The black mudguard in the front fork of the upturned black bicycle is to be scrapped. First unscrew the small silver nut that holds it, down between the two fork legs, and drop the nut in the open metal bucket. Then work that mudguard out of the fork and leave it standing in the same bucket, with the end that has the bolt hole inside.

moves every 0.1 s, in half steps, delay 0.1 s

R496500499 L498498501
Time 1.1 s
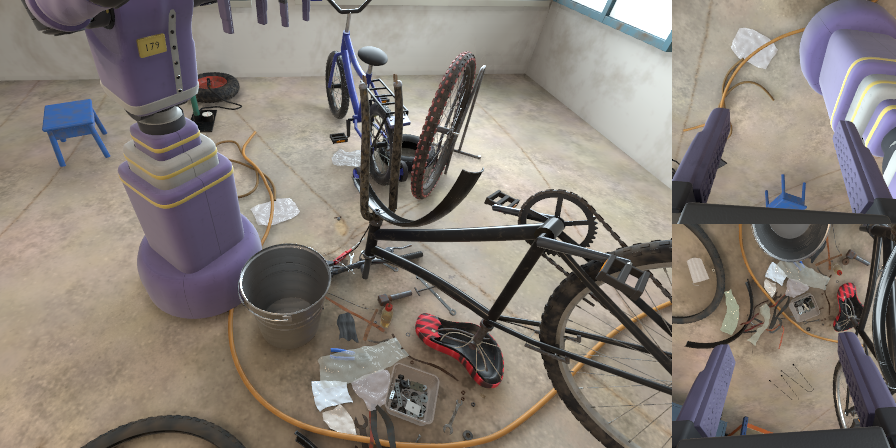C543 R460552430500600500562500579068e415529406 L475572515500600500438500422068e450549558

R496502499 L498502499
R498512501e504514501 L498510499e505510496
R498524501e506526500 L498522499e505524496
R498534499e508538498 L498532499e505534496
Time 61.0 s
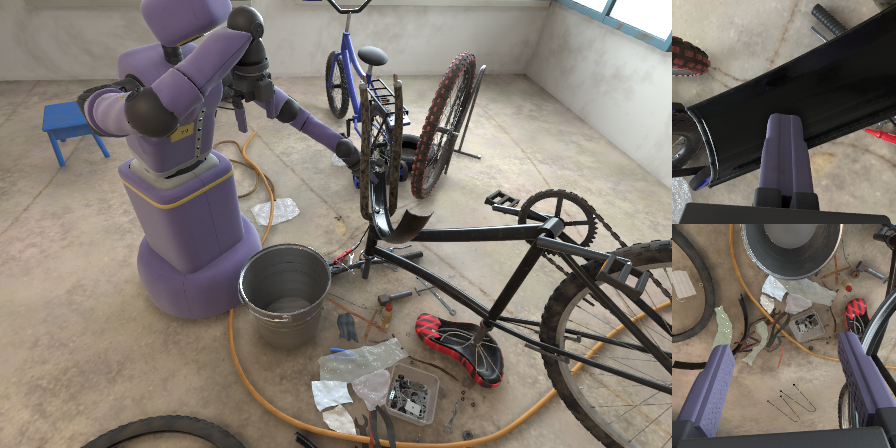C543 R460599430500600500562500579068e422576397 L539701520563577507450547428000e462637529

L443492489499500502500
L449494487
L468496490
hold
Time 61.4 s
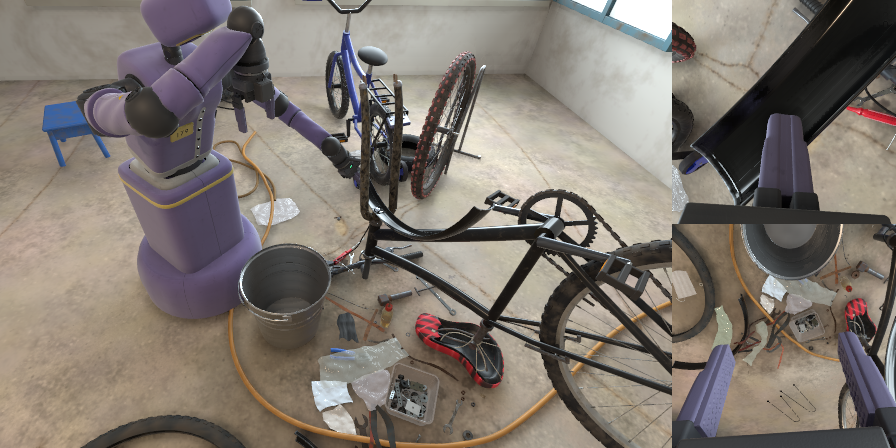C543 R460599430500600500562500579068e422576397 L527699517561579506449546427000e452637537

L496498499
hold
L498500501
L508520506
L522538513
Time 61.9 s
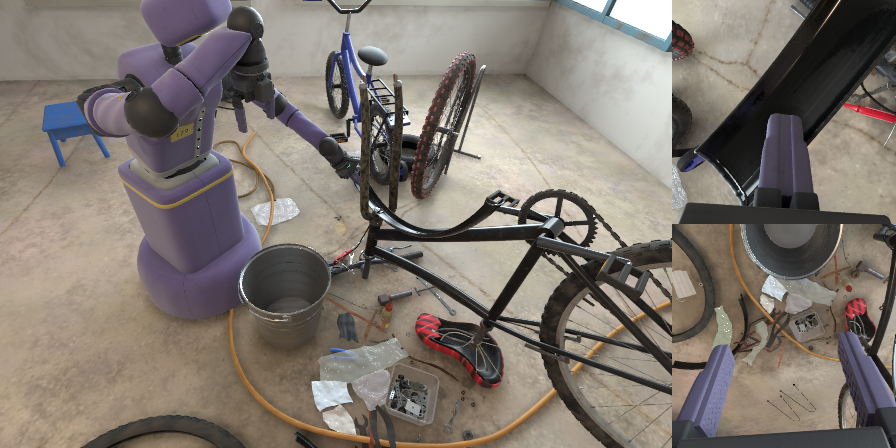C543 R460598430500600500562500579068e422576397 L527701518561579506449546427000e453637536

L539528514503500495500
L551506513504498493500
L556496508506498492500
L555496504506498490500
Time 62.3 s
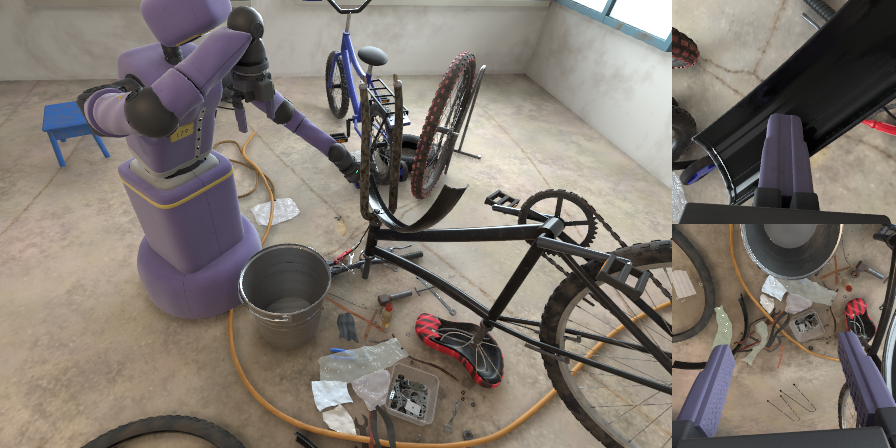C543 R460599430500600500562500579068e422576397 L536706520563577508451549428000e459639529

L553496496506498490500
L543492492504498493500
L515478496500500500500
L482468501496502507500
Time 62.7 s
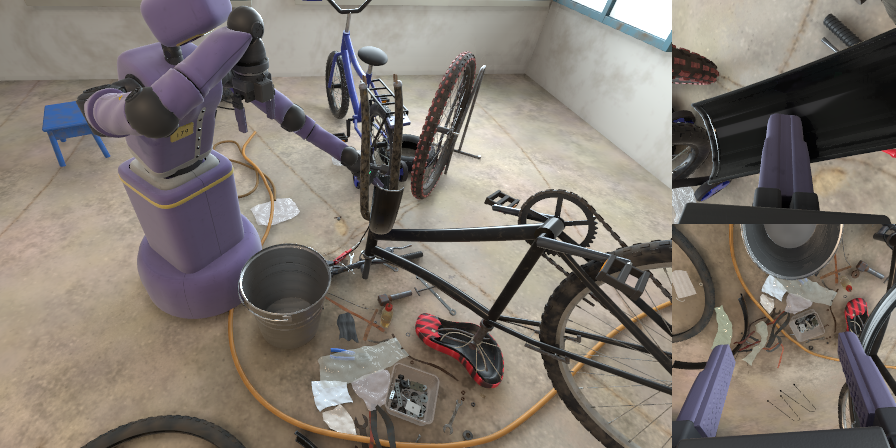C543 R460599430500600500562500579068e422576397 L547704520567574511453553429000e468638519

L455472502492502510500
L440482502492502510500
L437490498496502507500
L442494493
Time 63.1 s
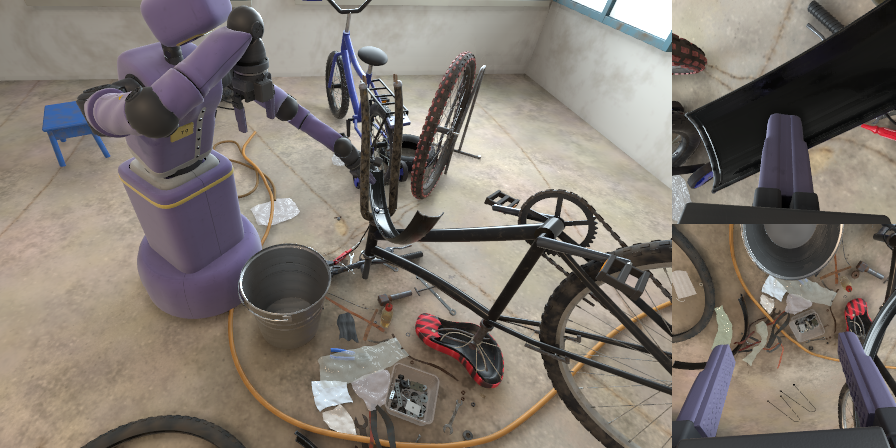C543 R460599430500600500562500579068e422576397 L538700520562578507449547428000e462636530

L444494486499500502500
L451496487
L479516498
L513536509
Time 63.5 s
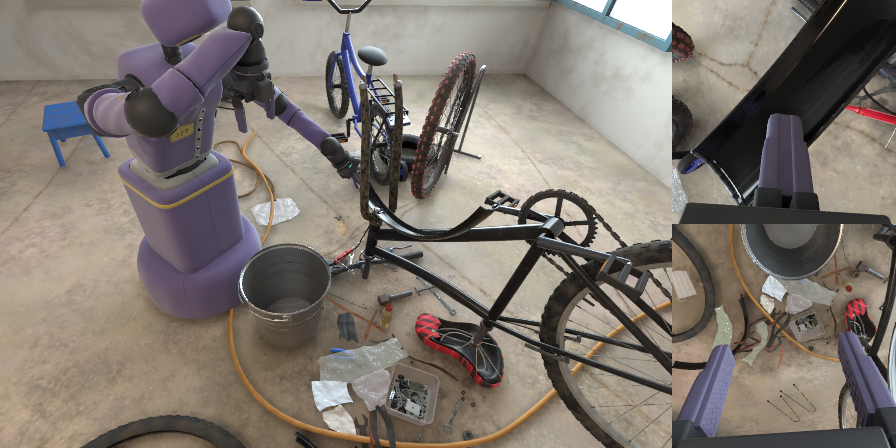C543 R460598430500600500562500579068e422576397 L528701518561579506448545427000e454637536

L539528514503500495500
L552508515504498493500
L554498508506498490500
L552496502506498490500
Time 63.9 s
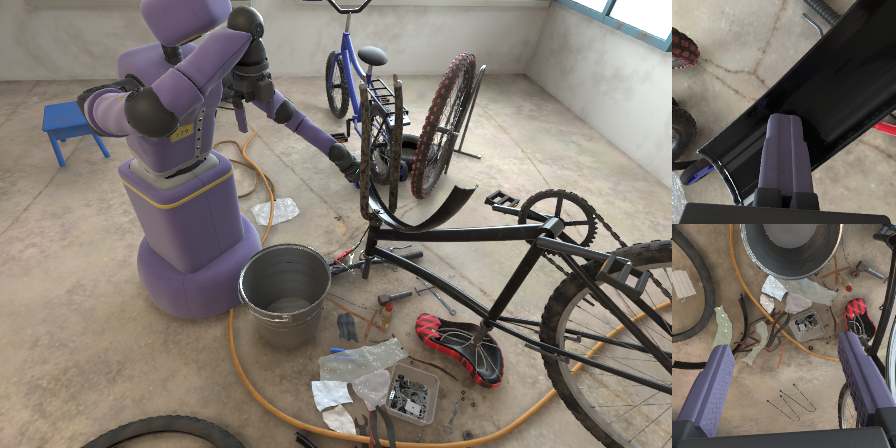C543 R460599430500600500562500579068e422576397 L538706521564576509451550428000e461639527

L553496496506498490500
L545492492504498493500
L515478496500500500500
L481466499496502507500
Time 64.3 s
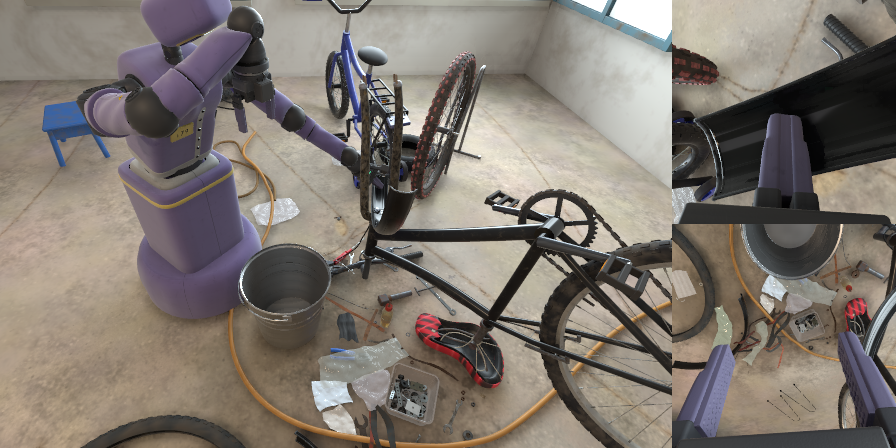C543 R460599430500600500562500579068e422576397 L547705520567573511454553429000e468638517

L455472502492502510500
L440484502492502510500
L437490498496502507500
L440492494499500504500
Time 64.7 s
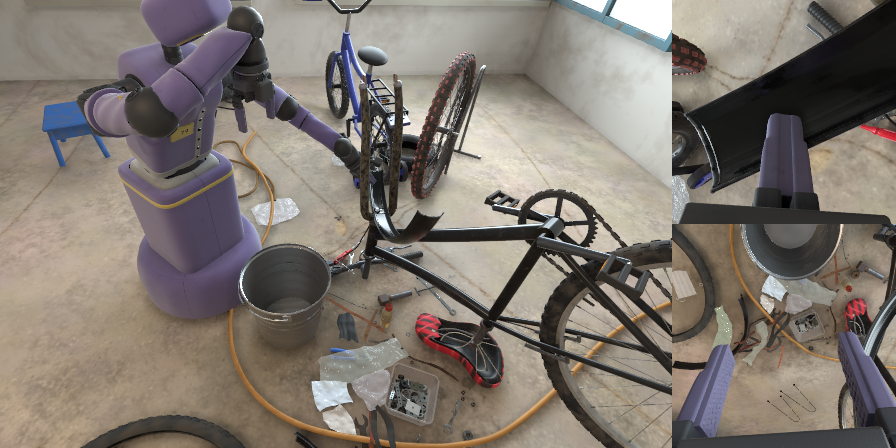C543 R460599430500600500562500579068e422576397 L538700520562578507449547428000e462636530

L445492488
L451496487
L481518497
L513536509
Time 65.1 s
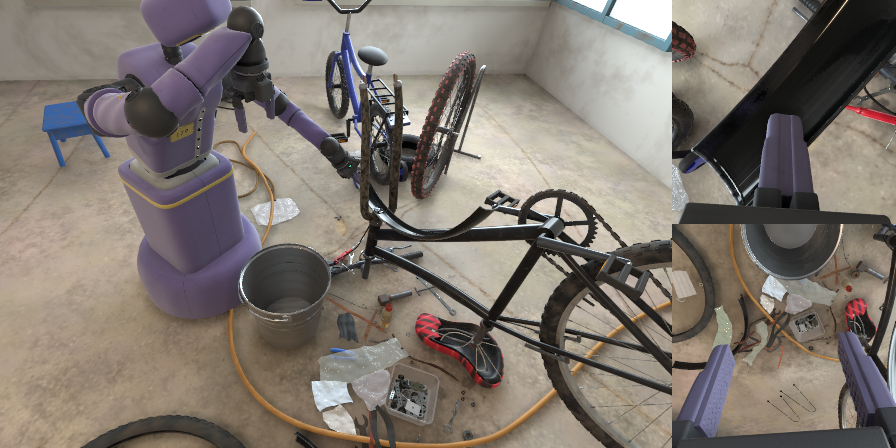C543 R460598430500600500562500579068e422576397 L527700517561579507449546427000e454636537

L537526515501500498500
L551508513504500493500
L556498508506498490500
L554496502506498490500
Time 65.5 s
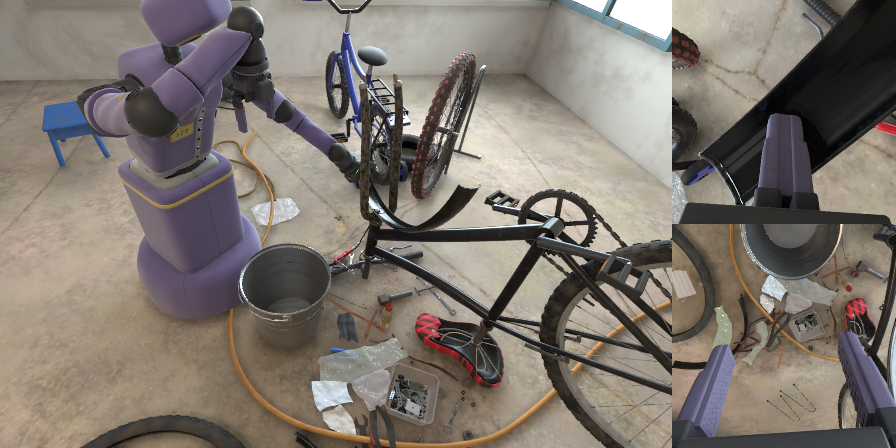C543 R460599430500600500562500579068e422576397 L537705520564577508450549428000e459638530

L551496496506498490500
L546492494504498493500
L515478496500500500500
L481468499496502507500
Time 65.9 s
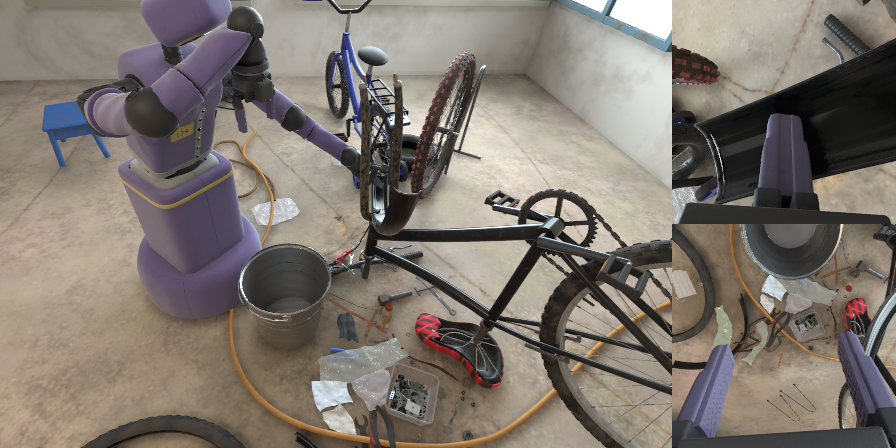C543 R460599430500600500562500579068e422576397 L547704520567573511454553429000e468638519

L453474502492502510500
L440482502492502510500
L437488497496502507500
L442492493497500505500
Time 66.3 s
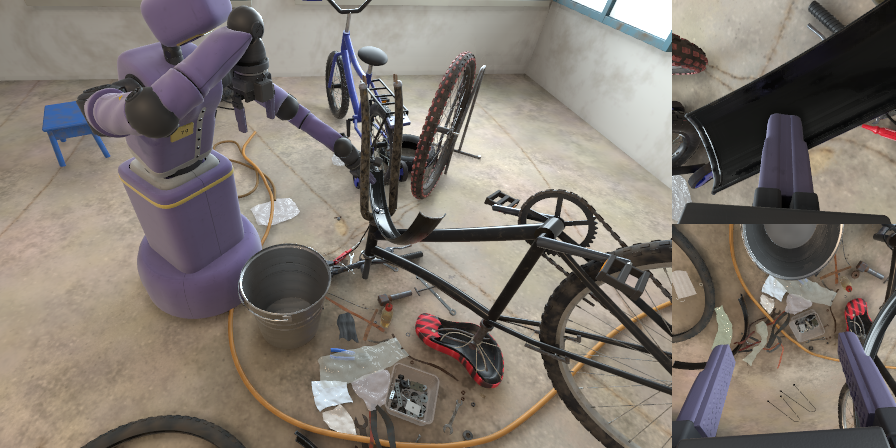C543 R460599430500600500562500579068e422576397 L536700520562578507449547428000e460635533

L445494488
L451496487
L479516498
L513536511
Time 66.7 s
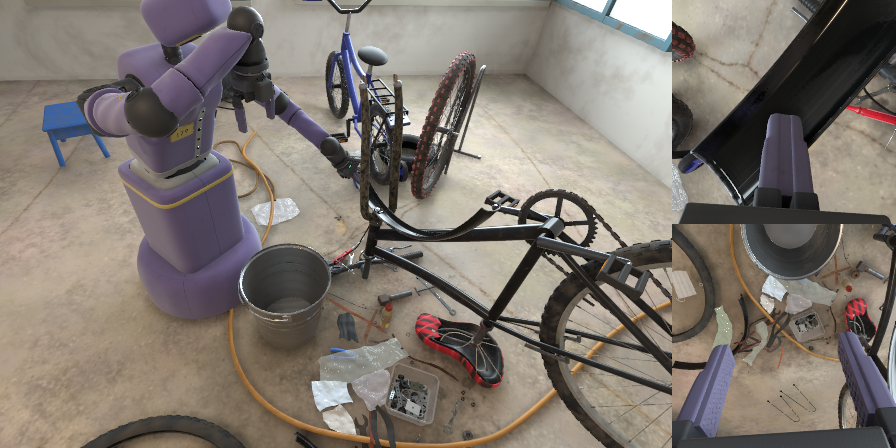C543 R460598430500600500562500579068e422576397 L527700517561579506449546427000e454635537

L539528514503500495500
L551508513504500493500
L554498508506498492500
L554496502506498490500
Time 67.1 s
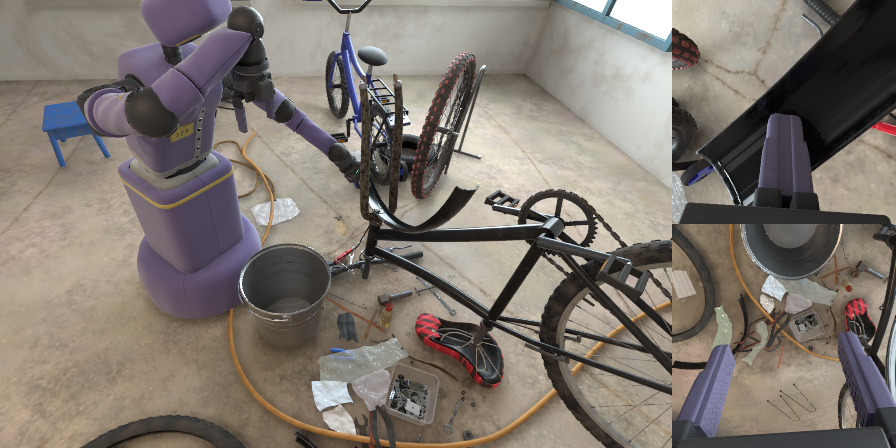C543 R460599430500600500562500579068e422576397 L537705521564577508450549428000e459638530

L553496496506498490500
L546492494504498493500
L515478496500500500500
L481466499496502507500
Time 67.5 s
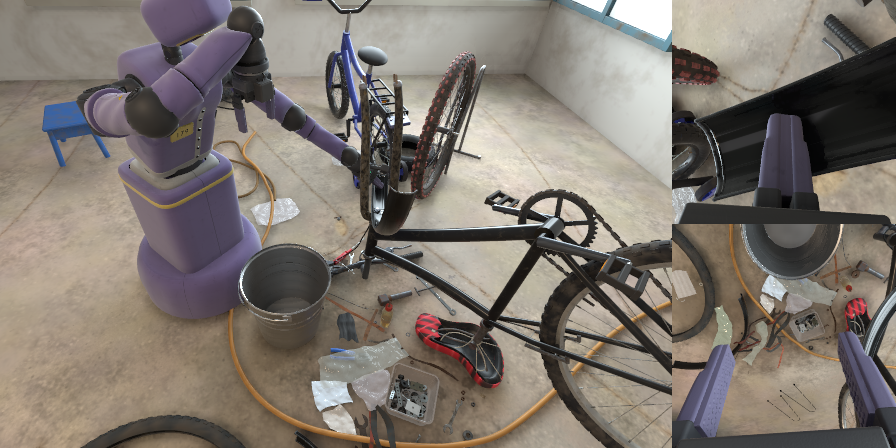C543 R460599430500600500562500579068e422576397 L547704520567573511453553429000e468638519

L453472502492502510500
L440482502492502510500
L437490497496502507500
L440492492
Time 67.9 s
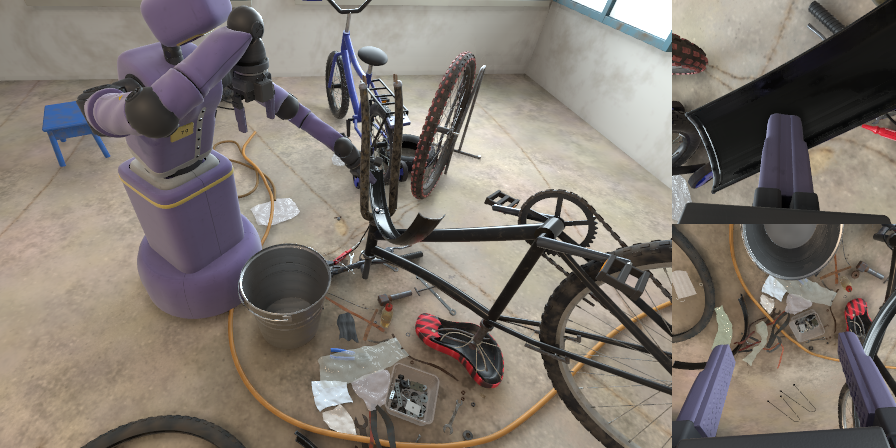C543 R460599430500600500562500579068e422576397 L536700520562578507449547428000e460635533

L443494489499500502500
L451494487
L468496490
hold
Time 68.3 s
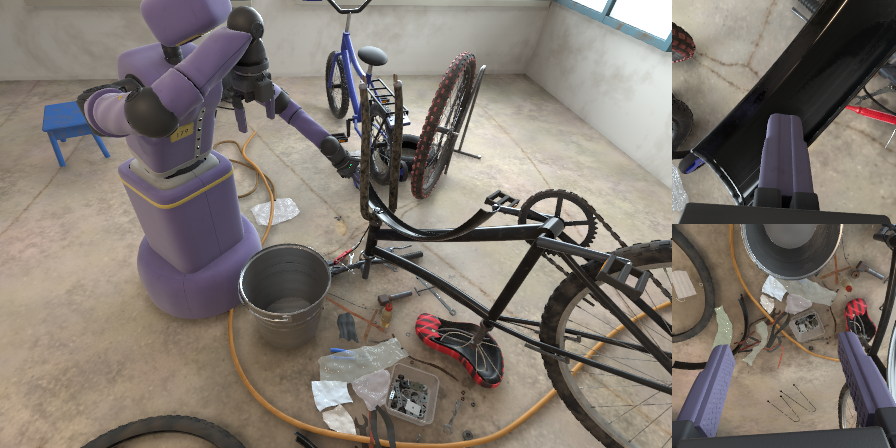C543 R460599430500600500562500579068e422576397 L527699517561579506448546428000e454635538

hold
hold
L508518506
L523536515
L540528516503498495500
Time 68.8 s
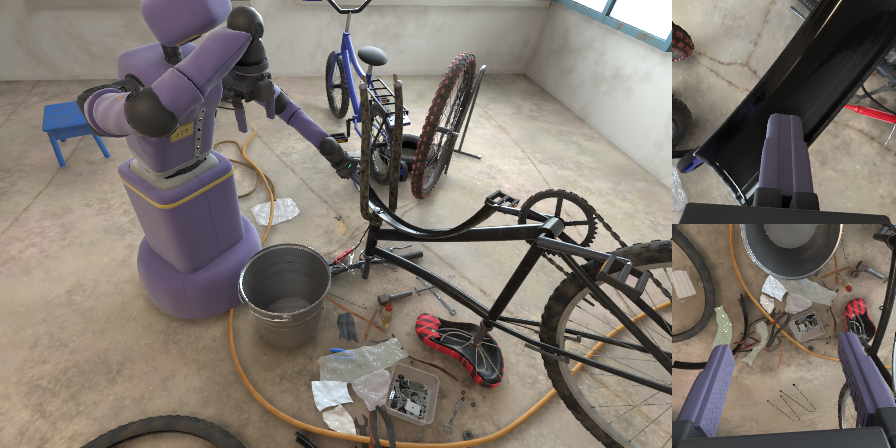C543 R460598430500600500562500579068e422576397 L528702518561579506448545428000e456637535

L551508513504498493500
L554498506506498490500
L554496502506498490500
L553496496506498490500
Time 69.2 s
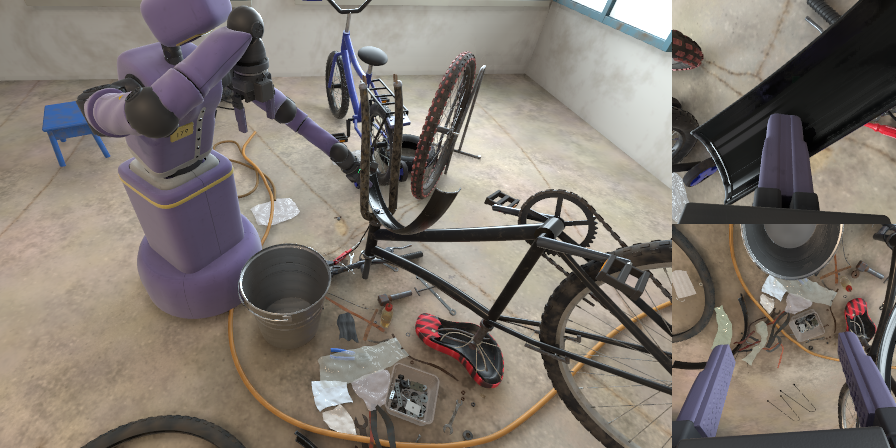C543 R460599430500600500562500579068e422576397 L540705521565575509452551428000e464639524

L546492494504498493500
L515478496500500500500
L481466499496502507500
L453472502492502510500
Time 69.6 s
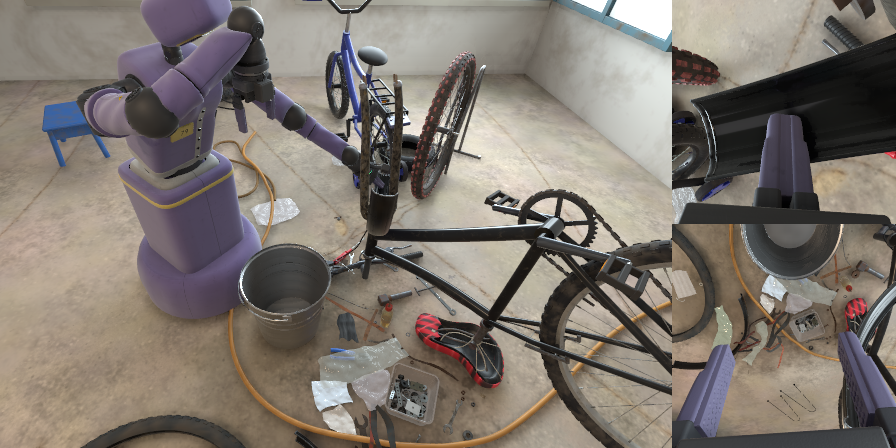C543 R460599430500600500562500579068e422576397 L546703520566574511453552429000e466637523

L440484502492502510500
L439490498496502507500
L440494494
L445494488499500502500
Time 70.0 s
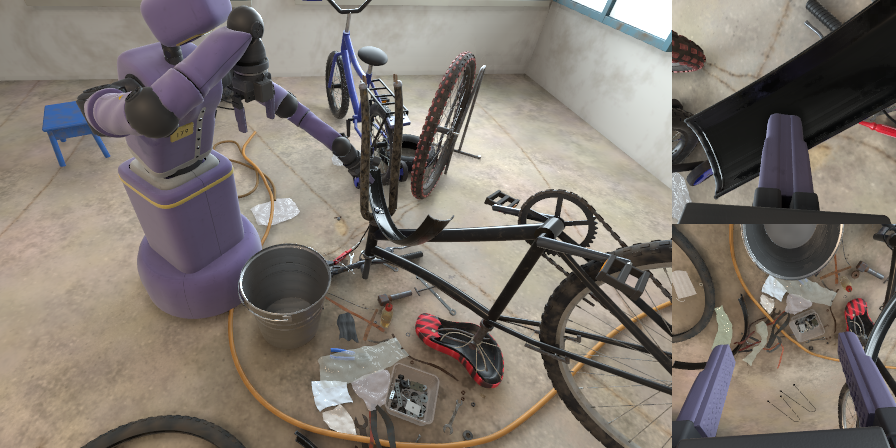C543 R460599430500600500562500579068e422576397 L535700519562578507449546428000e458635535

L451496487
L481516497
L513536511
L537528515503500495500
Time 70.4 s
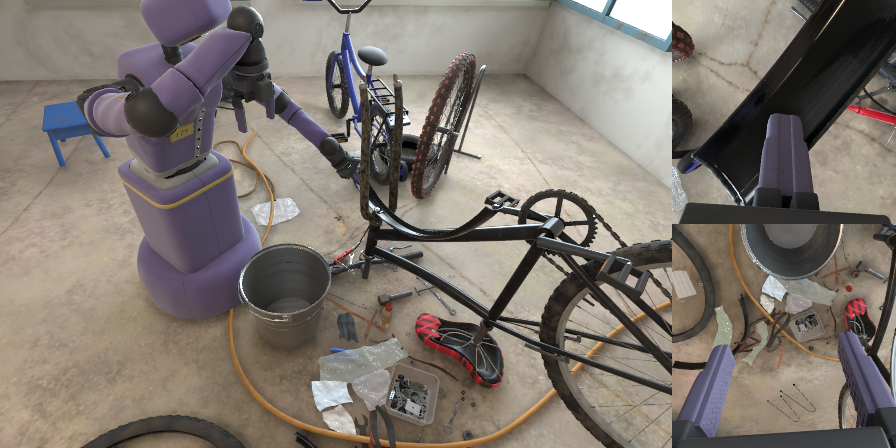C543 R460598430500600500562500579068e422576397 L528702518561579506448545427000e456636535

L551506513504498493500
L556496508506498490500
L552496502506498490500
L551496496506498492500
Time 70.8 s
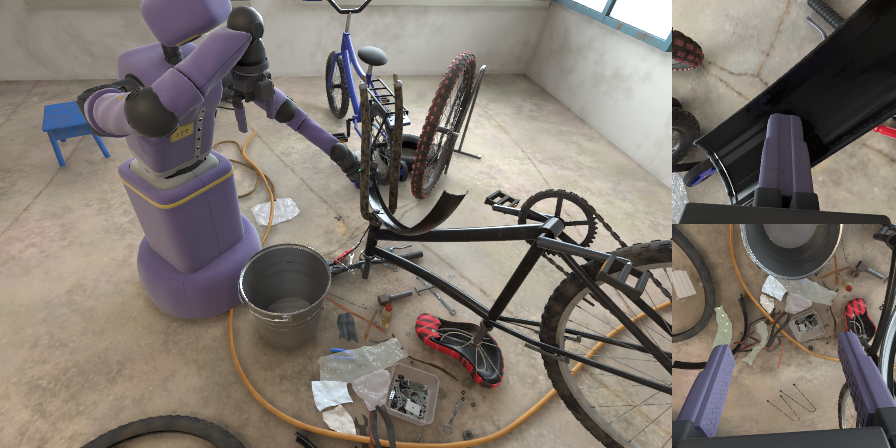C543 R460599430500600500562500579068e422576397 L540705521565575509452550428000e464638525

L546494494504498493500
L517480495499500498500
L481466499496502507500
L453470502493502512500
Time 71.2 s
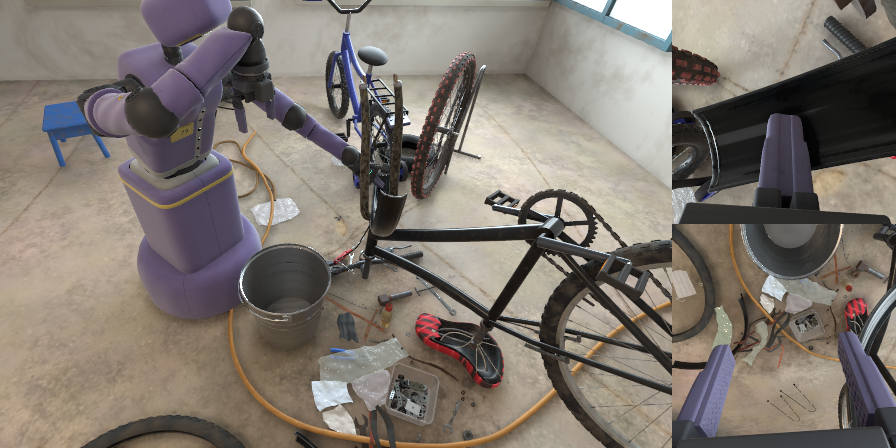C543 R460599430500600500562500579068e422576397 L547704520567573511454553429000e468637519

L440482502492502510500
L439490498496502507500
L442492493
L445494488
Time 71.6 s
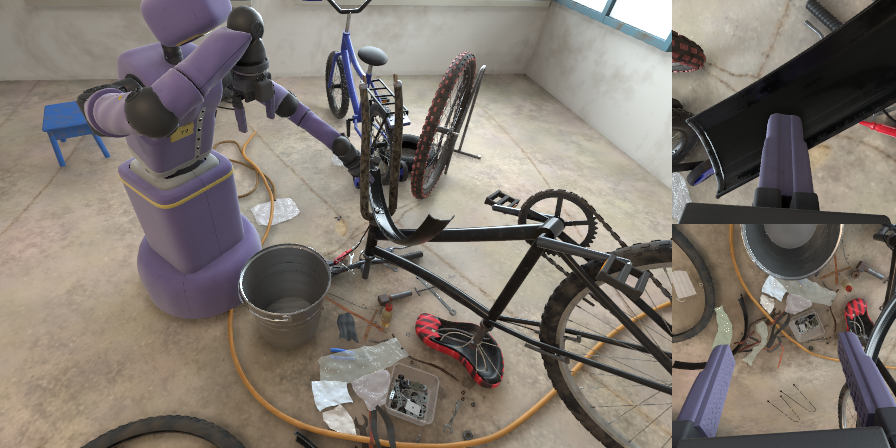C543 R460599430500600500562500579068e422576397 L536700520562578506449546428000e461634533

L451498488
L481518497
L513536509
L537526515501500498500
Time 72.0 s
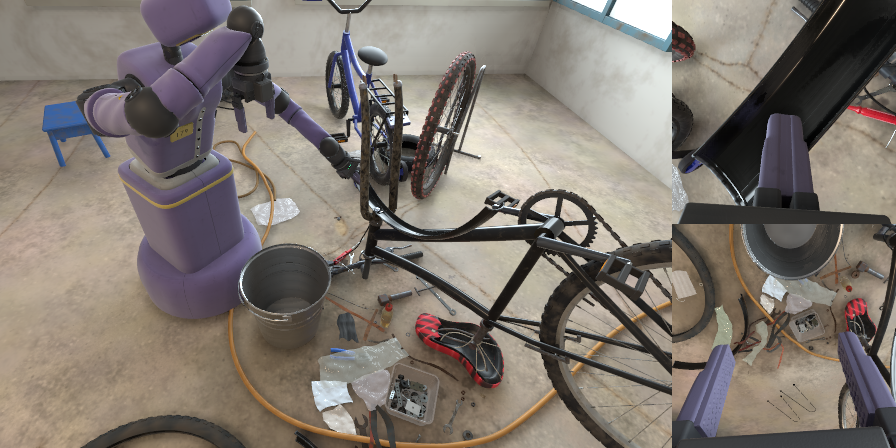C543 R460598430500600500562500579068e422576397 L528702518561579506449546428000e456636535

L551506513504498493500
L556496508506498490500
L554496502506498490500
L551496496506498490500
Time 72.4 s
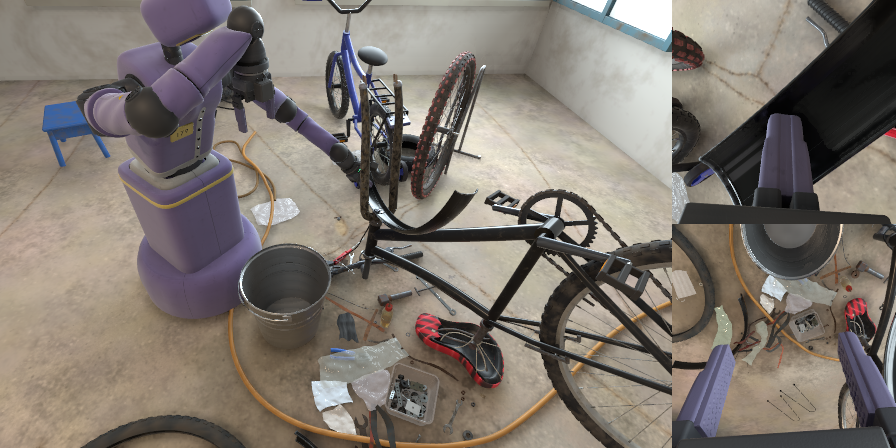C543 R460599430500600500562500579068e422576397 L538705521564576509451550428000e462638528

L546494494504498493500
L515480496500500500500
L481466499496502507500
L453472502492502510500
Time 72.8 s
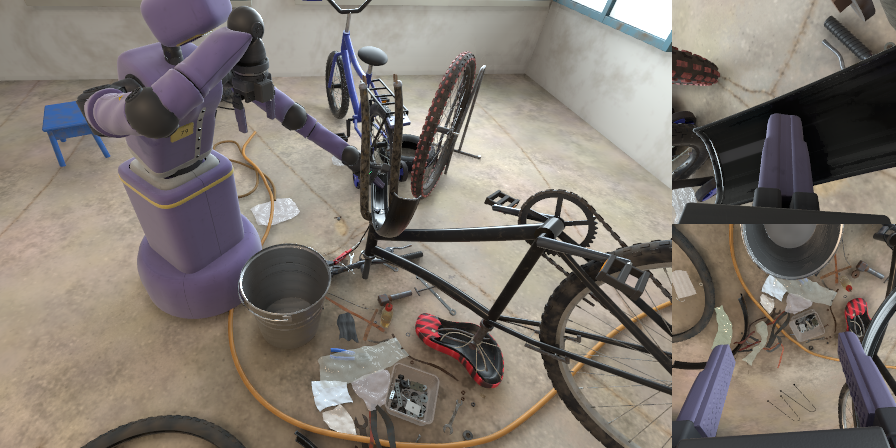C543 R460599430500600500562500579068e422576397 L547704520567573511454553429000e468637520

L440484502492502510500
L439490498496502507500
L440492494497500505500
L443492489499500502500
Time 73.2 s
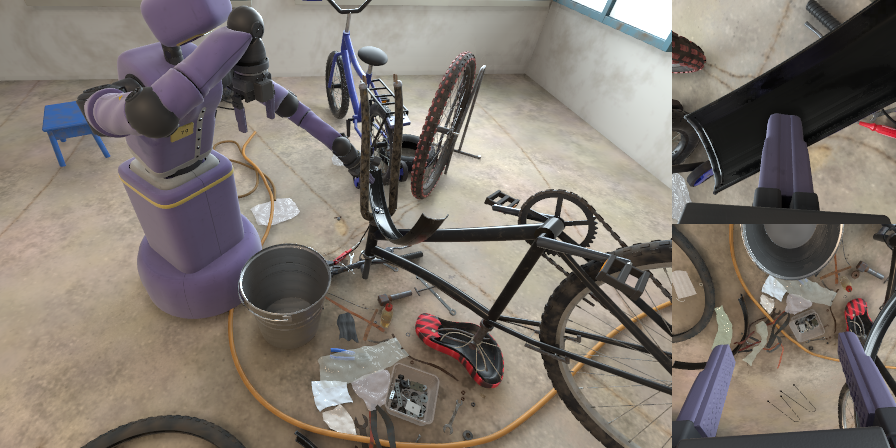C543 R460599430500600500562500579068e422576397 L536700520562578507449547428000e461634533

L451496487e478496518
L481518497
L513536509
L537526515503500497500
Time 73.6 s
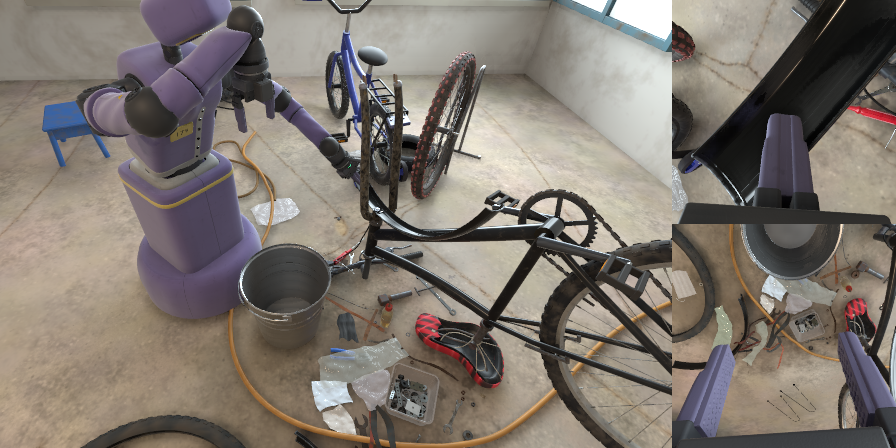C543 R460598430500600500562500579068e422576397 L528701518561579506449546427000e456634537

L551506513504498493500
L554498508506498490500
L552496502506498490500
L551496496506498490500
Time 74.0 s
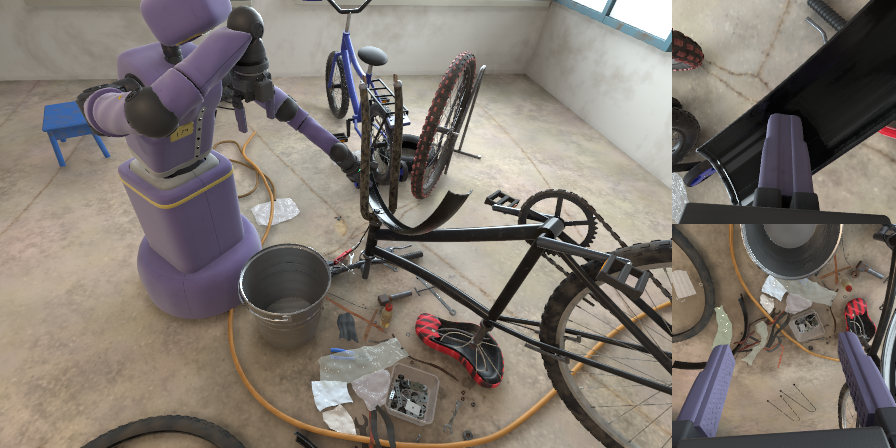C543 R460599430500600500562500579068e422576397 L540705521565575509452550428000e464637525

L545492492504498493500
L515480496500500500500
L481468499496502507500
L453472502492502510500
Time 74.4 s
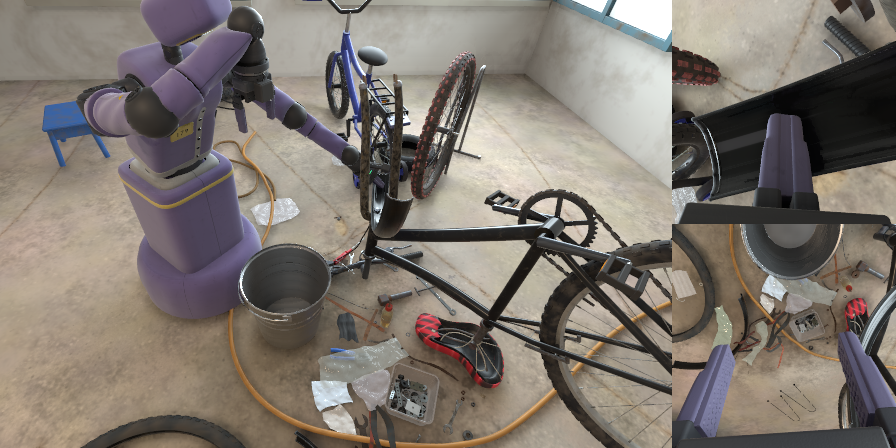C543 R460599430500600500562500579068e422576397 L547703520567573511454553429000e469637520

L440482502492502510500
L437490498496502507500
L440492494497500505500
L445492488499500502500
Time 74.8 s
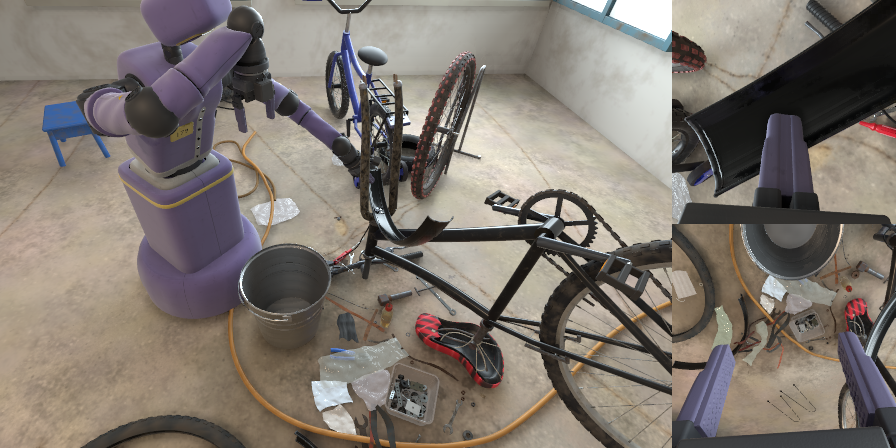C543 R460599430500600500562500579068e422576397 L535699519562578506449546428000e460633536

L451494487
L468496490
hold
hold
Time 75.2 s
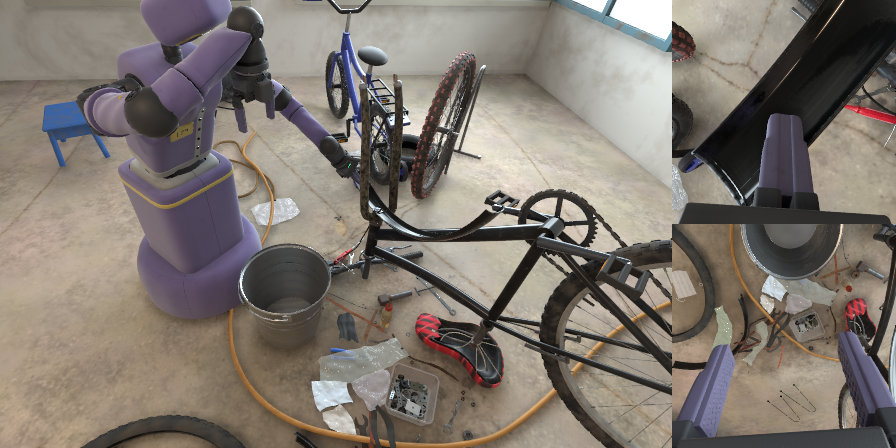C543 R460599430500600500562500579068e422576397 L527699517561579506449546427000e456633539

L496496499
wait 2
L506520507
L520538513
L539528514503500495500
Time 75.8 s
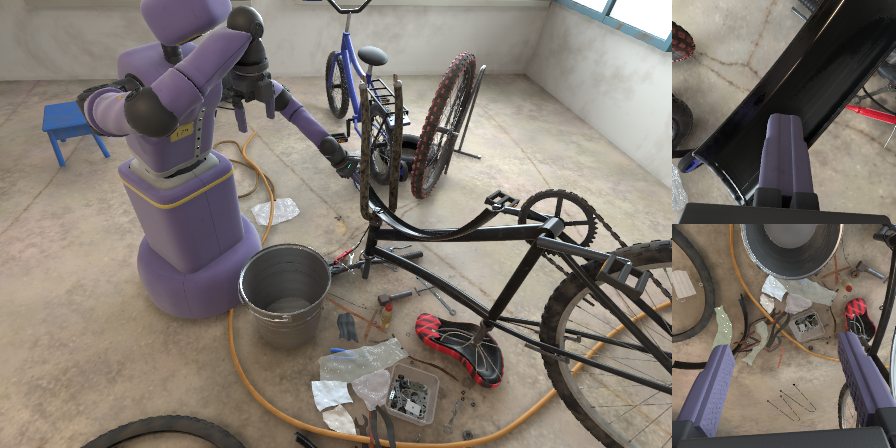C543 R460598430500600500562500579068e422576397 L528700518561579506449546427000e456633538

L553508512504498493500
L554498508506498492500
L552496502506498490500
L553496496506498490500
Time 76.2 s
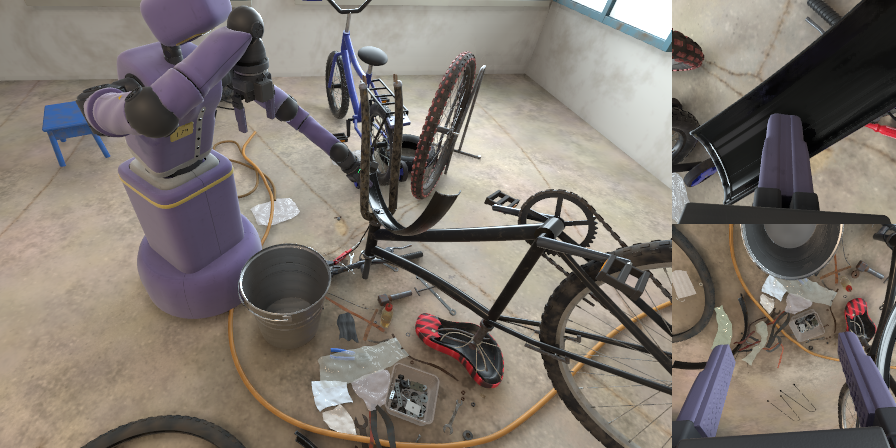C543 R460599430500600500562500579068e422576397 L540705521565576509451550429000e464637525

L546492494504498493500
L515478496500500500500
L481468499496502507500
L455472502492502510500
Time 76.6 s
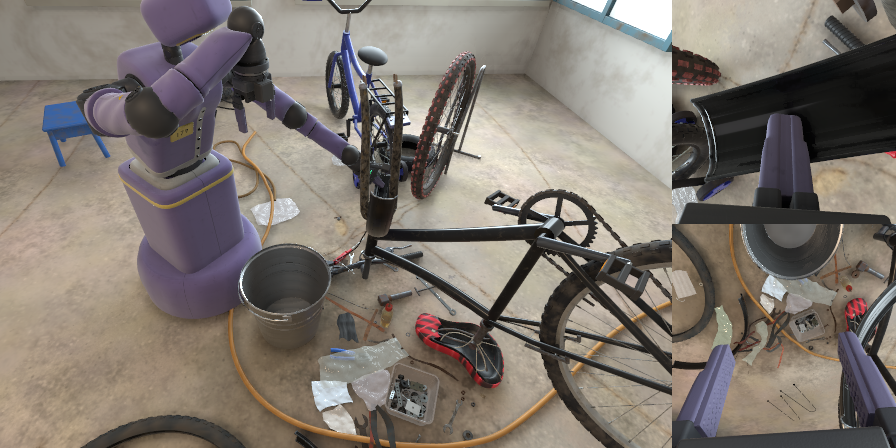C543 R460599430500600500562500579068e422576397 L547703520567574511453553429000e469636520

L440482502492502510500
L437490498496502507500
L440494494
L445494488499500502500
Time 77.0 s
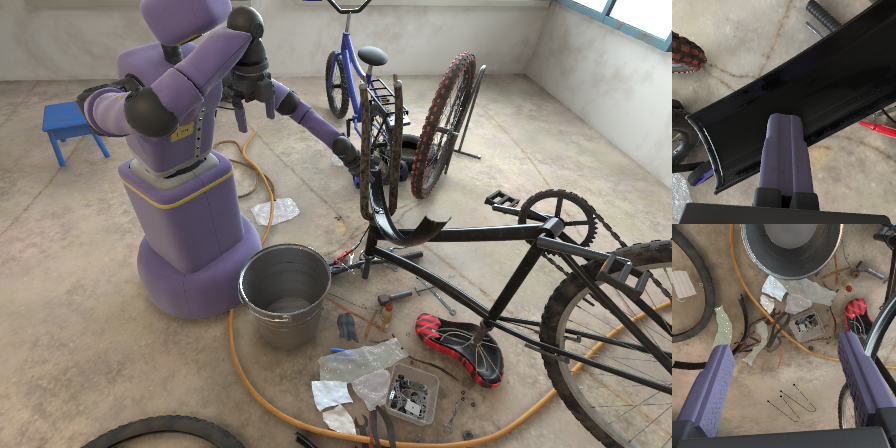C543 R460599430500600500562500579068e422576397 L535699519562578506449546428000e460632536

L451496487
L481516497
L513536511
L537528515503500495500
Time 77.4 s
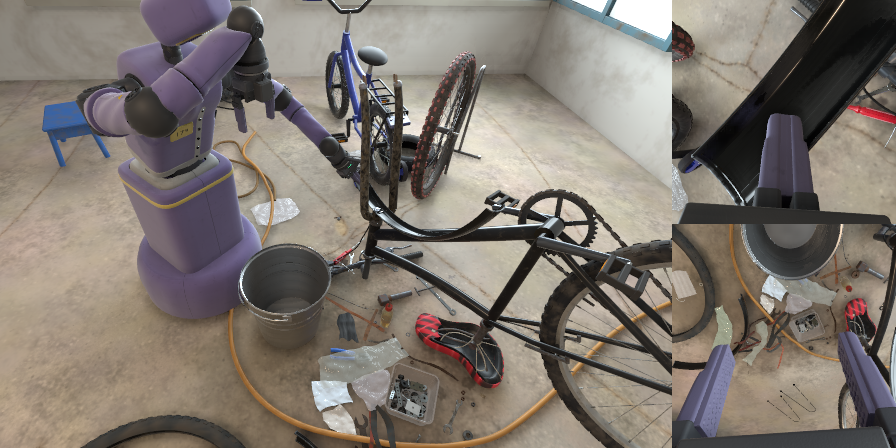C543 R460598430500600500562500579068e422576397 L528700518561579506448546427000e457633538

L551508513504498493500
L554498508506498490500
L552496502506498490500
L551496496506498490500
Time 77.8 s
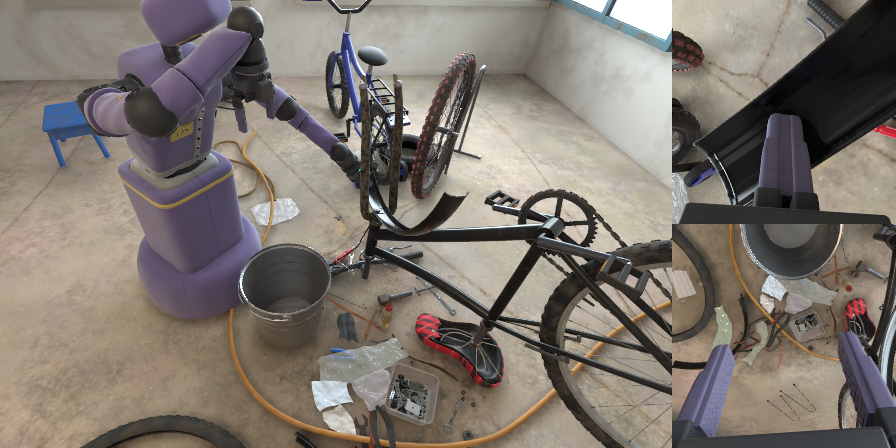C543 R460599430500600500562500579068e422576397 L540705521565575509452551429000e464637525

L545492492504498493500
L515478494500500500500
L481466499496502507500
L455472504492502510500
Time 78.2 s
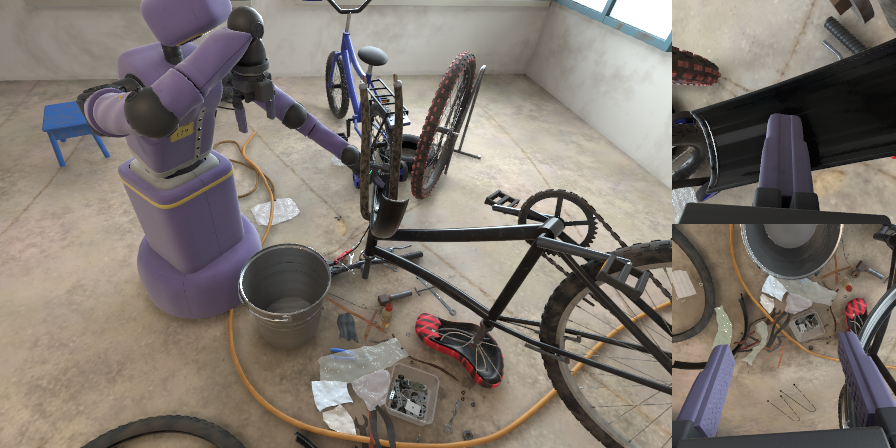C543 R460599430500600500562500579068e422576397 L546702520566574510453552429000e467635524

L440484502492502510500
L437490498496502507500
L442492493499500504500
L445494488
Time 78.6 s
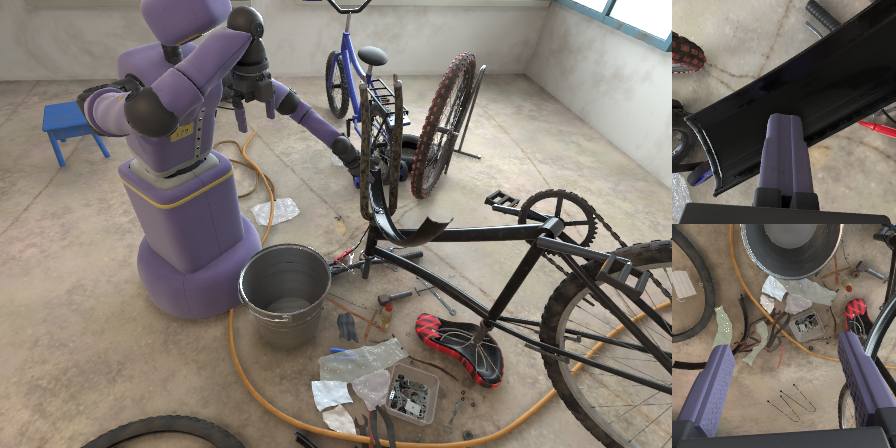C543 R460599430500600500562500579068e422576397 L536699520562578506449546428000e462632534

L451498487e481496520
L479518498498500501500e497508497
L513536511
L537526515501500498500
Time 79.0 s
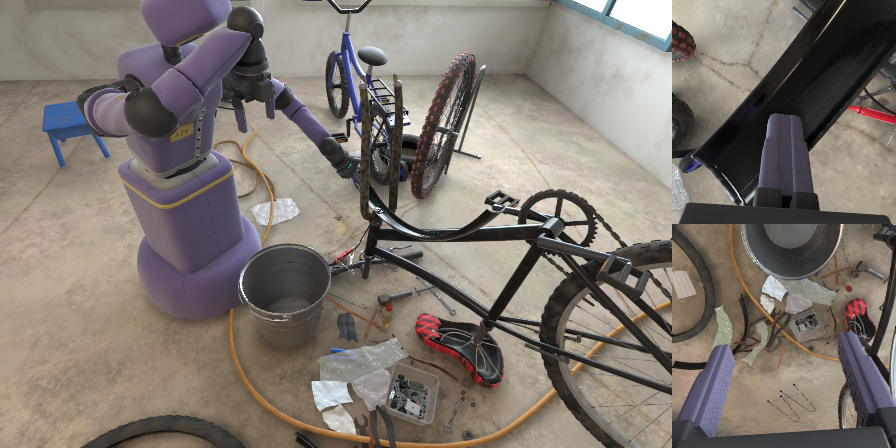C543 R460598430500600500562500579068e422576397 L528700518561579506449546427000e458632538

L551506513504500493500
L554498508506498490500
L554498502506498490500
L553496496506498490500
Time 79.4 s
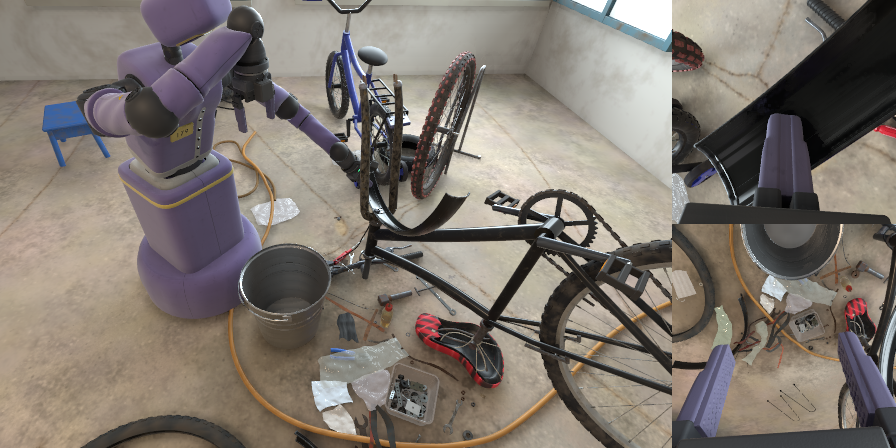C543 R460599430500600500562500579068e422576397 L540705521565576509452550428000e465636526

L545492492506498492500
L515480494500500500500
L481468499494502508500
L453472502492502510500
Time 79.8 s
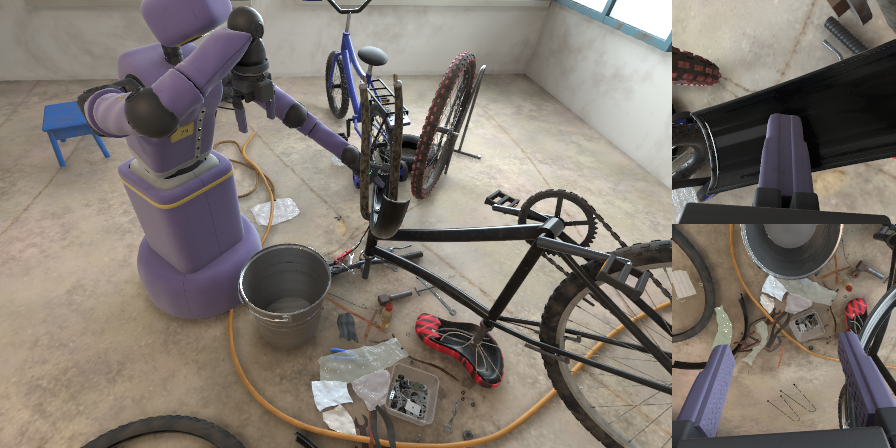C543 R460599430500600500562500579068e422576397 L547702520566574510453552429000e468635525

L440484502494502510500
L437490498496500507500
L440492494497500505500
L445492490
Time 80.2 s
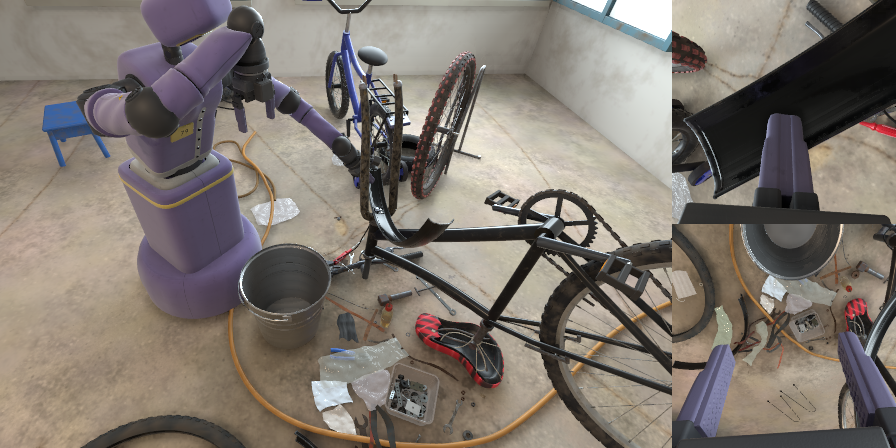C543 R460599430500600500562500579068e422576397 L536699519562578507449546427000e463632534

L451494487
L469496492
L487498497
L494498500
